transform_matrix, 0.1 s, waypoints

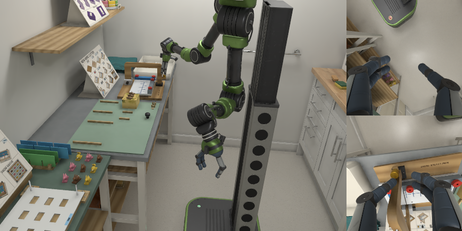R 471 -695 138, 14 0 -99, 2 100 0, 31, tips 0 -25 145, 12 23 147, -12 23 147. L 140 488 166, 0 -6 -100, -78 62 -4, 59, tips 0 39 145, 12 -37 147, -12 -38 146. Base. Camera 202 1553 949, 8 -89 -46, -99 -10 3
right matrix: -0.990 0.021 0.138 0.471 0.021 1.000 -0.003 -0.695 -0.138 0.000 -0.990 0.138; gripper: 0.031; thumb: 0.000 -0.025 0.145; index: 0.012 0.023 0.147; middle: -0.012 0.023 0.147
left matrix: -0.620 -0.785 -0.001 0.140 -0.783 0.619 -0.058 0.488 0.047 -0.035 -0.998 0.166; gripper: 0.059; thumb: 0.000 0.039 0.145; index: 0.012 -0.037 0.147; middle: -0.012 -0.038 0.146
base: 0.000 0.000 0.000

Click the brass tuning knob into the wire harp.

right matrix: -0.991 0.022 0.131 0.471 0.022 1.000 -0.001 -0.695 -0.131 0.002 -0.991 0.128; middle: -0.012 0.024 0.147
left matrix: -0.626 -0.780 -0.004 0.139 -0.778 0.625 -0.061 0.489 0.050 -0.036 -0.998 0.166; index: 0.012 -0.038 0.147; middle: -0.012 -0.037 0.146
base: 0.000 0.001 0.000
